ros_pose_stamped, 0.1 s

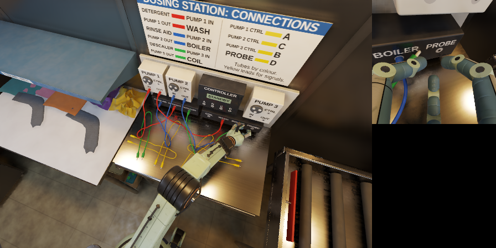R 723 -259 1015, 79 -39 -47, -54 -81 -24, 25, tips 0 -20 146, 18 10 147, -18 10 147. Base. Camera 199 -141 1909, 44 20 -88, 38 -93 -2
pose: {position: {x: 0.7227, y: -0.2590, z: 1.0149}, orientation: {x: 0.800, y: -0.305, z: 0.514, w: 0.046}}
gripper: {position: 0.0248}
thumb: {thumb_x: 0.0000, thumb_y: -0.0204, thumb_z: 0.1464}
index: {index_x: 0.0179, index_y: 0.0098, index_z: 0.1467}
middle: {middle_x: -0.0180, middle_y: 0.0098, middle_z: 0.1468}
base: {forward: 0.0000, left: 0.0000, turn_left: 0.000}

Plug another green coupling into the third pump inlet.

pose: {position: {x: 0.7289, y: -0.2553, z: 1.0051}, orientation: {x: 0.765, y: -0.306, z: 0.566, w: 0.017}}
gripper: {position: 0.0247}
thumb: {thumb_x: 0.0000, thumb_y: -0.0202, thumb_z: 0.1467}
index: {index_x: 0.0180, index_y: 0.0098, index_z: 0.1467}
middle: {middle_x: -0.0177, middle_y: 0.0101, middle_z: 0.1470}
